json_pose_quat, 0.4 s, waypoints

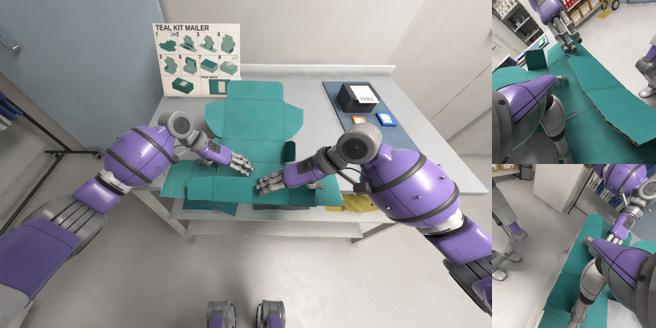R 376 -141 862, -1 -13 -99, 8 99 -13, 96, tips -5 -27 112, 26 143 96, 4 155 101, -15 147 95. L 476 88 816, 1 7 -100, 2 100 7, 96, tips -13 25 110, 27 -141 101, 7 -155 100, -16 -145 97. Base. Head 0 54. Camera 149 0 1326, 58 0 -81, 0 -100 0
{"right": {"position": [0.376, -0.141, 0.862], "rotation": [0.002, -0.040, -0.997, 0.067], "gripper": 0.096, "thumb": [-0.005, -0.027, 0.112], "index": [0.026, 0.143, 0.096], "middle": [0.004, 0.155, 0.101], "ring": [-0.015, 0.147, 0.095]}, "left": {"position": [0.476, 0.088, 0.816], "rotation": [0.005, 0.010, 0.999, 0.034], "gripper": 0.096, "thumb": [-0.013, 0.025, 0.110], "index": [0.027, -0.141, 0.101], "middle": [0.007, -0.155, 0.100], "ring": [-0.016, -0.145, 0.097]}, "base": [0.000, 0.000, 0.000], "head": [0.001, 0.951]}

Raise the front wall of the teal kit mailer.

{"right": {"position": [0.389, -0.144, 0.855], "rotation": [0.006, -0.051, -0.995, 0.081], "thumb": [-0.006, -0.028, 0.112], "index": [0.026, 0.144, 0.096], "middle": [0.004, 0.156, 0.098], "ring": [-0.024, 0.152, 0.088]}, "left": {"position": [0.474, 0.090, 0.808], "rotation": [-0.001, 0.012, 0.999, 0.053], "thumb": [-0.020, 0.023, 0.107], "index": [0.027, -0.144, 0.097], "middle": [0.000, -0.153, 0.103], "ring": [-0.017, -0.141, 0.101]}, "head": [0.003, 0.950]}
